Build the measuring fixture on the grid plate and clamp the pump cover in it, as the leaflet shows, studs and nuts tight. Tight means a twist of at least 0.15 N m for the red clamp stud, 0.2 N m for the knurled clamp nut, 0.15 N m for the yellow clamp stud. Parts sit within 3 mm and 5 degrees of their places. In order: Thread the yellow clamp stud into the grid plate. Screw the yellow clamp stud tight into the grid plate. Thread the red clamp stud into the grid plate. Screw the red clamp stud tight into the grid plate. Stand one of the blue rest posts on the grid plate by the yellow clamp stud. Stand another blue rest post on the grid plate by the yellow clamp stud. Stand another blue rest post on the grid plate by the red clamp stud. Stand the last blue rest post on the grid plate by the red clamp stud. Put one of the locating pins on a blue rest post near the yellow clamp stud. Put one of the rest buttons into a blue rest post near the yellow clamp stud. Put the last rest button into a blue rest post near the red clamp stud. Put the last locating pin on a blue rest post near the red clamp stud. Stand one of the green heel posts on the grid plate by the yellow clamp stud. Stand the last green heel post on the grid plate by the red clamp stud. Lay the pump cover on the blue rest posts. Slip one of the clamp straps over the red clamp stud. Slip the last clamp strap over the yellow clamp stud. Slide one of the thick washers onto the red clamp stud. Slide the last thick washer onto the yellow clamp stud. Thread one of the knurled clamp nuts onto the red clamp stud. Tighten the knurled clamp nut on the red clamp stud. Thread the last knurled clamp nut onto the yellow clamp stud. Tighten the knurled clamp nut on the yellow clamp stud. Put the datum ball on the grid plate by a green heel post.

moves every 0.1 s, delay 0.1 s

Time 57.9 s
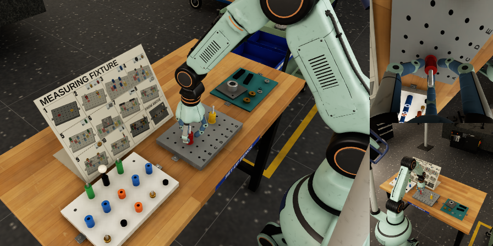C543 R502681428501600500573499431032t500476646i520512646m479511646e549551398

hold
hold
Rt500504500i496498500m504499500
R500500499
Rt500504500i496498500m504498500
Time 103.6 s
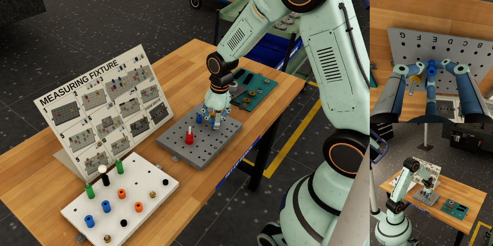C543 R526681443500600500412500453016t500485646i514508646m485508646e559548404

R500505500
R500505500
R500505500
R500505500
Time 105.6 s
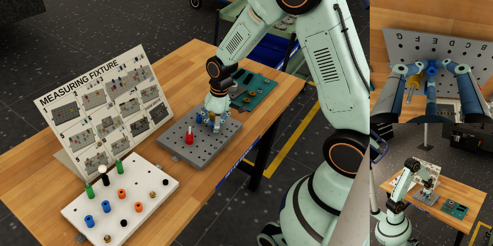C543 R526683443500600500412500453021t500483647i516509646m483509646e558549405

R488468488i504503500m496503500
R479465478
R470470469500498500500
R464480464500497500500
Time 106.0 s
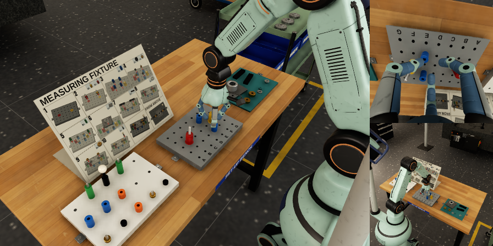C543 R519669436500600500412500452036t500474647i522513646m478513646e562542394

R461490462499497500500
R460495461499496500500i501500500
R460499461499495500500
R461502461500495501500
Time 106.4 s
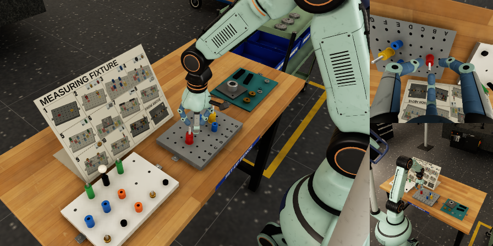C543 R504665422501600500414501448036t500474647i522513646m478513646e558543390

R460504459499495501500
R461503460499495501500
R461504461499494501500
R460504460499494500500
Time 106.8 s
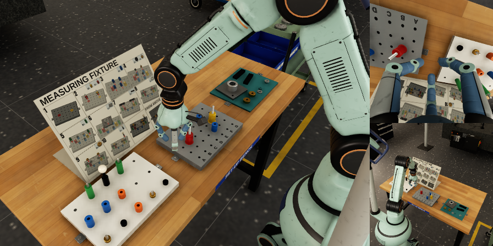C543 R487666405500600500418500442036t500474647i523513646m478513646e549546385

R460504461500495500500
R461504462500495501500
R461504461499495501500
R461504461499496501500
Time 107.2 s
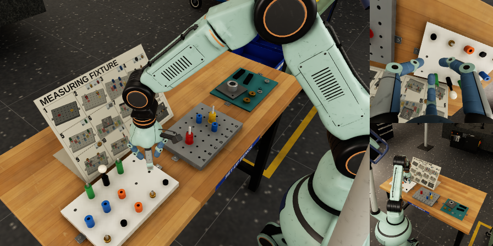C543 R469667388501600501424501435036t500474647i523513646m478513646e538553379

R461506461500497501500
R461510461500497501500
R464518464
R468525468
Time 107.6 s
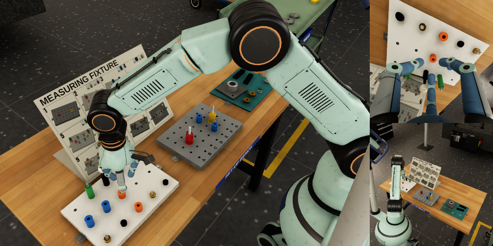C543 R452670371500600501427501431036t500474647i523513646m478513646e526563372

R479529479
R490527491
R497518498
R500508500
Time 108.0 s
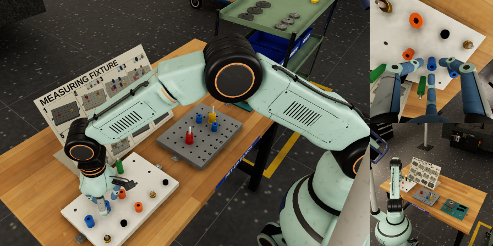C543 R442682362500600501427501431036t500474647i523513646m478513646e517575367

hold
R500501500
hold
hold
R500502500t500505500i496498500m504497500
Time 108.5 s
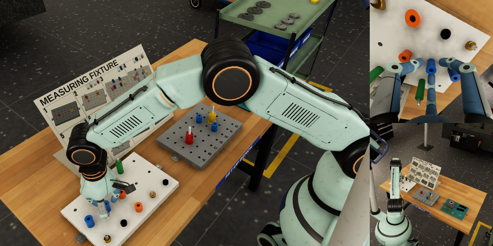C543 R442684362500600500427500431036t500474647i523513646m478513646e516576367

R500503500
Rt500505500
Rt500505500i496498500m504498500
Rt500505500i496498500m504498500
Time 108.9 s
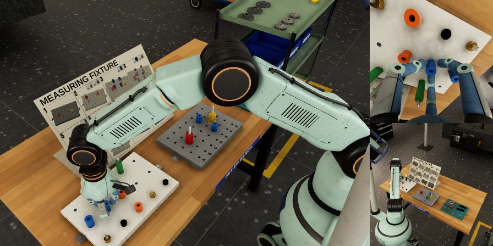C543 R442685361500600500427500431027t500479647i519511646m481511646e516577367

Rt500505500i496498500m504498500
Rt500505500i496498500m504498500
Rt500501500i496497500m504498500
Rt500502499i499499499m502499499
